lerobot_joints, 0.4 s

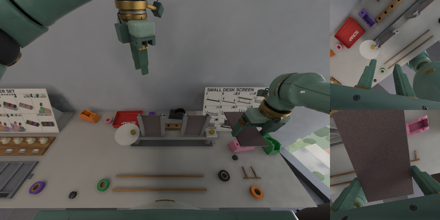R joints 87 75 -84 128 124 -110 88, 349 -326 294, -1 0 -100, 1 -100 0, 99. L joints 113 19 -80 82 161 -140 68, 458 74 506, -1 1 -100, -81 -59 0, 34. Torso joints 412. Base. Head 0 47. Camera 123 -1 669, 68 0 -73, 0 -100 0
{"right_j1.pos": 86.8, "right_j2.pos": 75.2, "right_j3.pos": -84.1, "right_j4.pos": 128.1, "right_j5.pos": 123.7, "right_j6.pos": -110.4, "right_j7.pos": 88.2, "right_grip.pos": 90, "left_j1.pos": 113.1, "left_j2.pos": 18.7, "left_j3.pos": -79.9, "left_j4.pos": 82.4, "left_j5.pos": 160.5, "left_j6.pos": -139.5, "left_j7.pos": 67.9, "left_grip.pos": 31, "t1.pos": 412.3, "forward.pos": 0.0, "left.pos": 0.0, "turn_left.pos": 0.0, "pan.pos": 0.0, "tilt.pos": 47.0}

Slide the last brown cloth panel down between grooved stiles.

{"right_j1.pos": 83.9, "right_j2.pos": 61.9, "right_j3.pos": -77.6, "right_j4.pos": 132.9, "right_j5.pos": 103.9, "right_j6.pos": -99.3, "right_j7.pos": 94.4, "right_grip.pos": 81, "left_j1.pos": 113.2, "left_j2.pos": 15.8, "left_j3.pos": -79.6, "left_j4.pos": 78.4, "left_j5.pos": 159.9, "left_j6.pos": -140.1, "left_j7.pos": 67.1, "left_grip.pos": 31, "t1.pos": 412.8, "forward.pos": -0.1, "left.pos": 0.0, "turn_left.pos": 0.0, "pan.pos": 0.0, "tilt.pos": 47.0}
